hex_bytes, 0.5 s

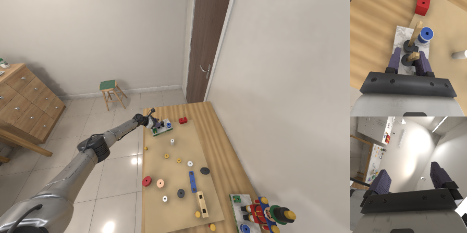R 83 -155 -465, -81 20 -56, 15 -84 -52, 94. L -139 754 545, 70 63 34, 44 0 -90, 37. Base. Head 25 51. Camera 833, 0 78 63, 100 0 0

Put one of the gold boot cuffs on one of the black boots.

8008008008008008000007DE8216D58008008009B3800800800800800
